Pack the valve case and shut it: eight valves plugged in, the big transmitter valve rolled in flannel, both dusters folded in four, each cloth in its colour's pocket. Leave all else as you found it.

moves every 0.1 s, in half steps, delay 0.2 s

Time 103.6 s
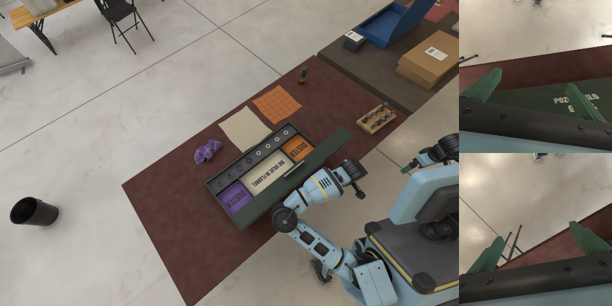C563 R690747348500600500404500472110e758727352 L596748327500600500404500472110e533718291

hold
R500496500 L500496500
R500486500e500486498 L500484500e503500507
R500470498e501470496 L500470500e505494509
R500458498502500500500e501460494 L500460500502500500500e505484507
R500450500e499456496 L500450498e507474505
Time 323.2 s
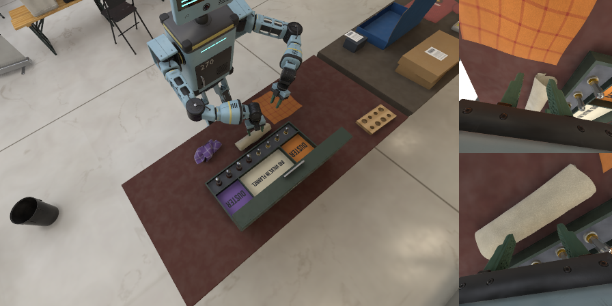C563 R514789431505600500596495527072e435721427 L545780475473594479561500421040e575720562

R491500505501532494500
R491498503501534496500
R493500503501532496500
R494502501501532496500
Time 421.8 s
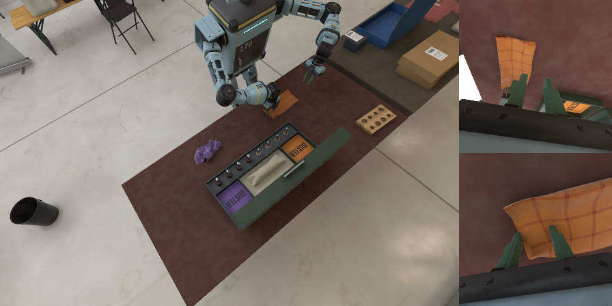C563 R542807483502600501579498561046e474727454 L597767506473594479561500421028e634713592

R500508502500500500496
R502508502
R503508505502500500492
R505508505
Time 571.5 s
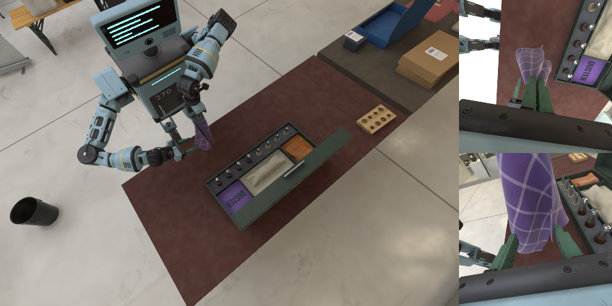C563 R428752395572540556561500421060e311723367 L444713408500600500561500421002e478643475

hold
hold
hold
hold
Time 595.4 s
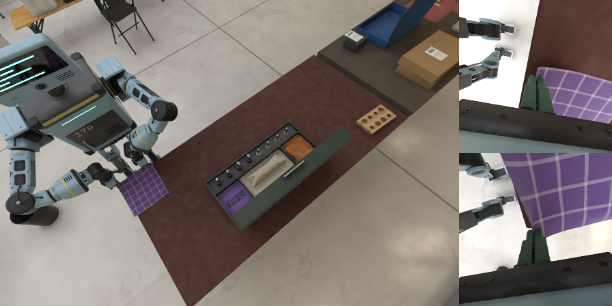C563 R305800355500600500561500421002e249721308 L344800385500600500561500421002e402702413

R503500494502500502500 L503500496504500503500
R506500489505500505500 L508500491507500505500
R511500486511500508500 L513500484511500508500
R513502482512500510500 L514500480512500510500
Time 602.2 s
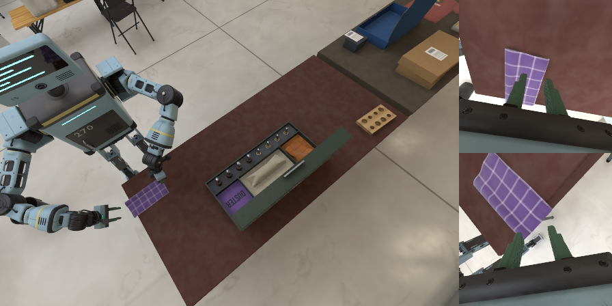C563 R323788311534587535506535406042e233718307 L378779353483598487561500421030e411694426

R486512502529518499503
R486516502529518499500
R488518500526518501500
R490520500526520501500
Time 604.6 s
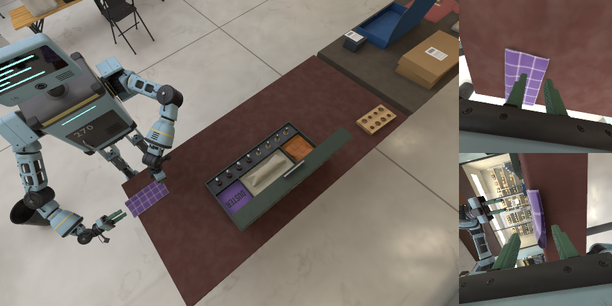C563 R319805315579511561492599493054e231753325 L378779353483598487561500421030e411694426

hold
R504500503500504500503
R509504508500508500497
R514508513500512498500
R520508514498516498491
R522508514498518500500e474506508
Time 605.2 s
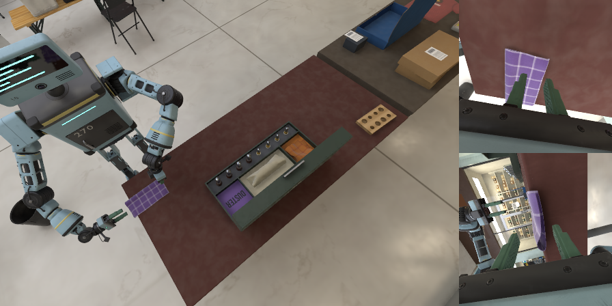C563 R320806316581511558492599494051e230753325 L378779353483598487561500421030e411694426

R520506512498518500496e476506508
R516506511498512500500e488506508
R514502511500504500495
R514502511
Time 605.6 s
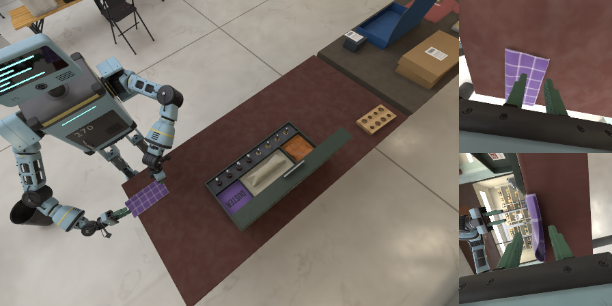C563 R324808319588511547491599493044e225755327 L378779353483598488561500421030e411694426

R515502509500500500497
R511500506
R508500503
hold
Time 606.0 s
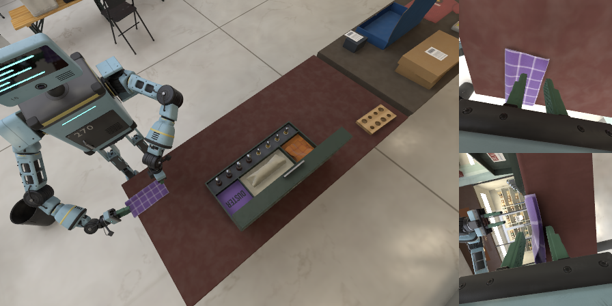C563 R327808321588511546492599494036e226756328 L378779353483598487561500421030e411694426

R502500500
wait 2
R500500500500500500493
R502500500500500500480
R504500503
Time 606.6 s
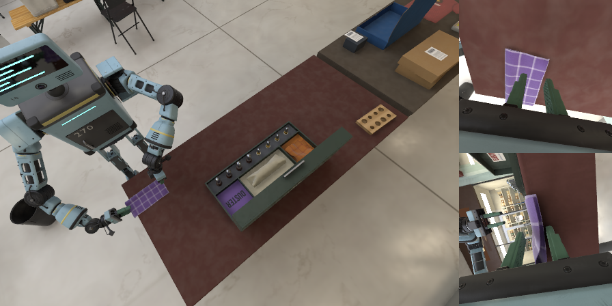C563 R328808322588511546492599493036e227756328 L378779353483598487561500421030e411694426

hold
hold
R500500500500500500492
hold
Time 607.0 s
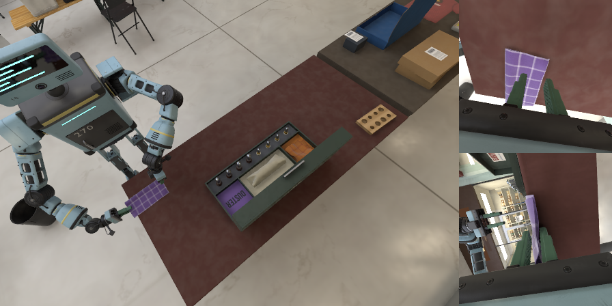C563 R329808322588511546492599493016e227756328 L378779353483598487561500421030e411694426

R500500500500500500495
hold
hold
hold
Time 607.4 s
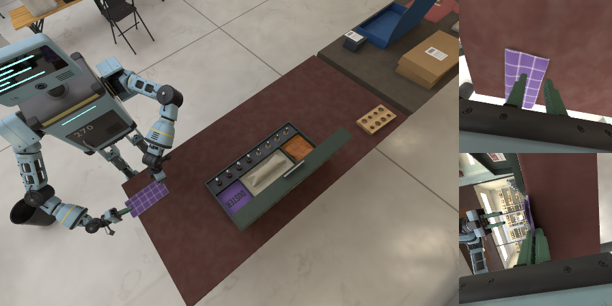C563 R329808322588510546492599493003e227756328 L378779353483598487561500421030e411694426

hold
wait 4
R500496500497500504500 L500492500502494498504
R500488500492500509500 L500484502505488497503
R500478500489500514500 L495474505505482495500e495470495
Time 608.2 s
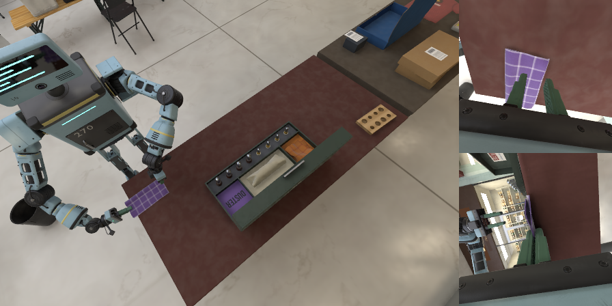C563 R329808322588511546492599494003e227756328 L378779353484598488561500421030e411694426

R500470500487500516500 L492470509507476493500e491464492
R500468502487500516500 L495466507509474493500e491466492
R502468502487500518500 L497466508509476493504e491468492
R504470503487500518500 L494468509509476493500
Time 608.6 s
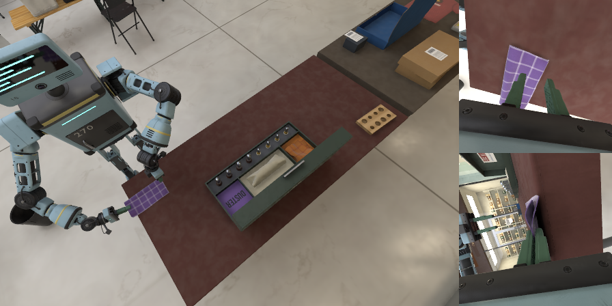C563 R329802322586523545481597485003e221750324 L377773354489599490573501431033e410689425

R504468501487500516500 L495464507509474493500
R504470503487498518500 L492466509509474493500
R504468503484498522500 L493466507509476493503
R506462503484500524500 L495472507507480495500
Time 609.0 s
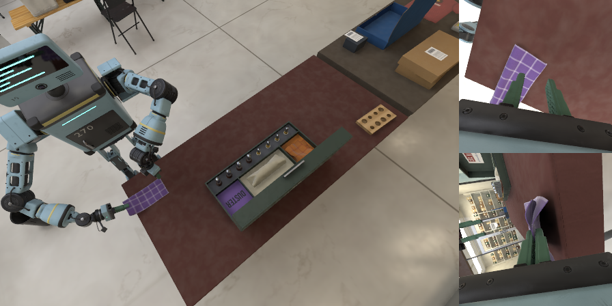C563 R329796323583538541469592476003e218740318 L376766356496600495584501446037e408682424

R505462505484500524500 L497480506505486495500
R507462505484500524500 L499492504503492496500
R507462505484500524500
R509460506482500523500
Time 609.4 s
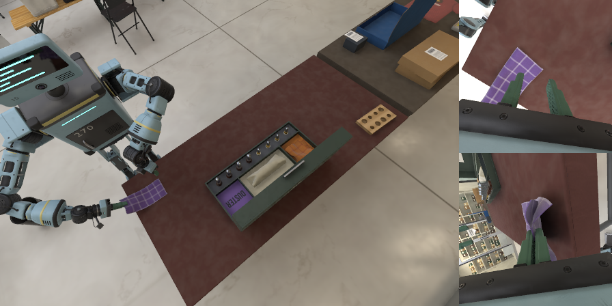C563 R331787324573558535453581464003e222719308 L375760357500600500591500458040e405677422

R509458506482500523500
R507458505483500526500
R507460505483500526500e576380509
R509460506481500525500e568398518
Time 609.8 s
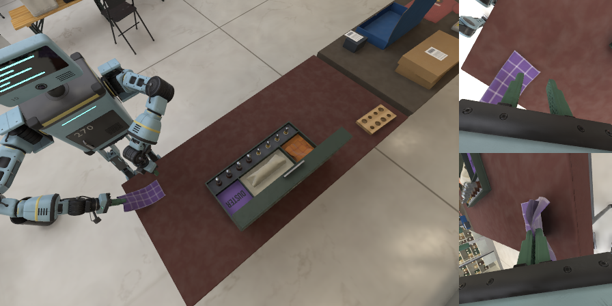C563 R332778325562574526441566454003e236693305 L375760357500600500591500459040e405677422

R511460508482500523500e559416523
R514460511484500524500e551436523
R516462513484500524500e547452522
R516460511482500523500e541462521
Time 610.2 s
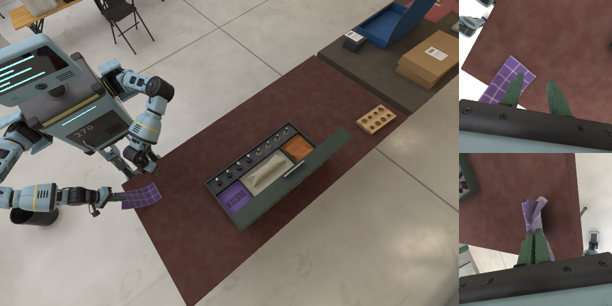C563 R334771326550585516432551447003e246677308 L375760357500600500591500459040e405677422

R516460511482500523500e539472519 L500500500
R515454509482500523500e533474518
R509456508484502524500e531478518
R506446499484500522500e525470521
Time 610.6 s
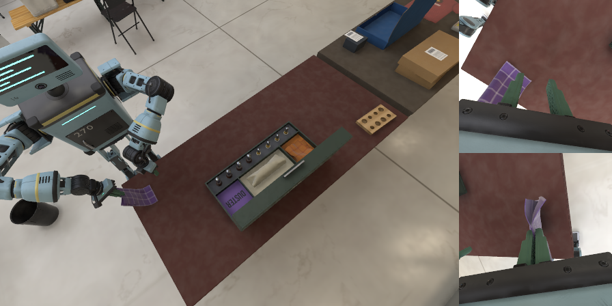C563 R338762329535594504425531441003e255668312 L375760357500600500591500459040e405677422

R503444494487500518500
R502444488489500516500
R507440481489500514500
R508442475489500514500
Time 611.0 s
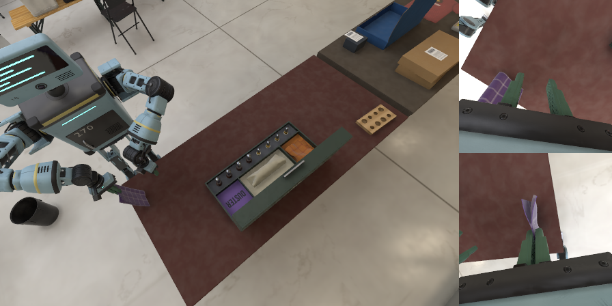C563 R339749328519598493421511439003e261661318 L375760357500600500591500459040e405677422

R509444469490500512500
R509446459
R505452450497500504500
R498458443
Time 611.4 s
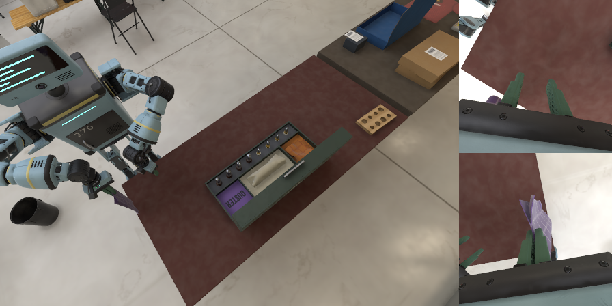C563 R341736321511598486421501439003e262656321 L375760357500600500591500459040e405677422

R493464438500500500500
R489470437
R485474434
R483478432
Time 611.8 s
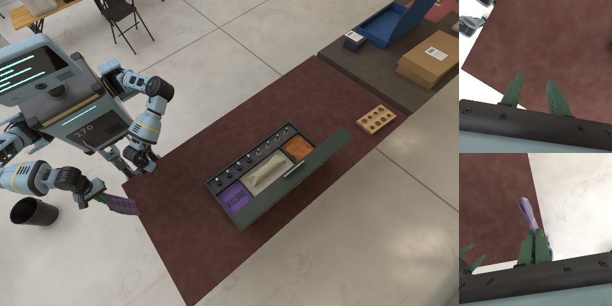C563 R340729310511599487421500439003e260657320 L375760357500600500591500459040e405677422

R481482434e487504494
R481486432
R481490434
R483494444
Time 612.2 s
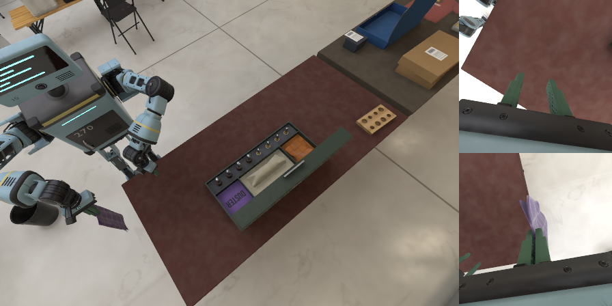C563 R336724294511599487421500439003e255659317 L375760357500600500591500459040e405677422

R489496459
R495496481
hold
R500500500
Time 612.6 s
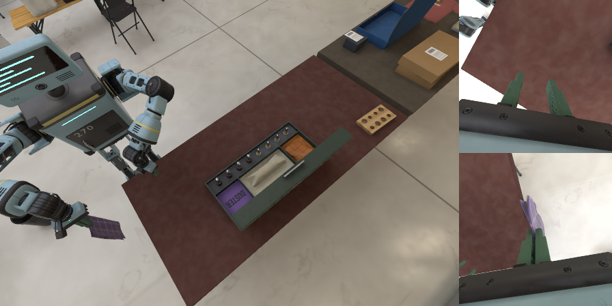C563 R334723285511598487421500439003e255661316 L375760357500600500591500459040e405677422

hold
hold
hold
hold
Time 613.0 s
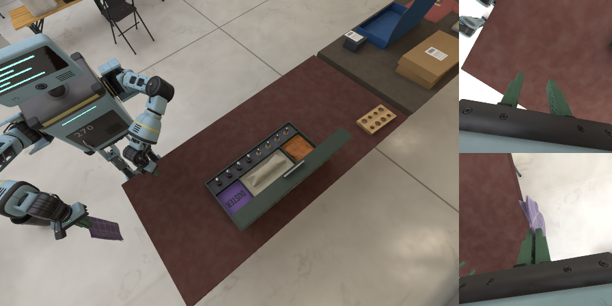C563 R334723285511598486421500439003e255661316 L375760357500600500591500459040e405677422

hold
hold
hold
hold
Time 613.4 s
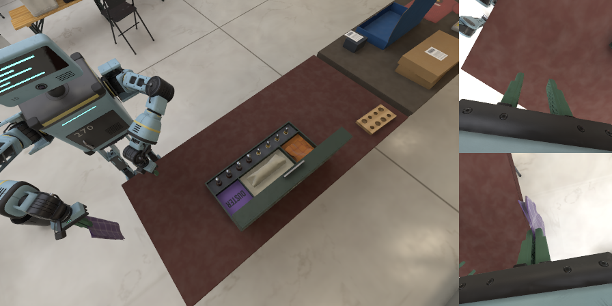C563 R334723285511598486421500439003e255661316 L375760357500600500591500459040e405677422

hold
hold
hold
hold
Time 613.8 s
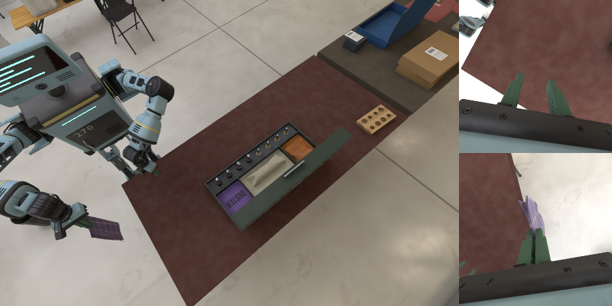C563 R334723285511598486421500439003e255661316 L375760357500600500591500459040e405677422

hold
hold
hold
hold
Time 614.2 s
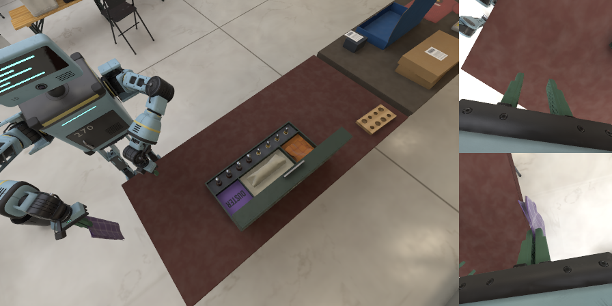C563 R334723285511598486421500439003e255661316 L375760357500600500591500459040e405677422

hold
hold
hold
hold
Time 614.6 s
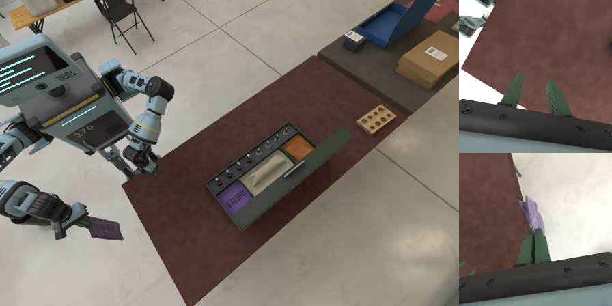C563 R334723285511598486421500439003e255661316 L375760357500600500591500459040e405677422

hold
hold
hold
hold
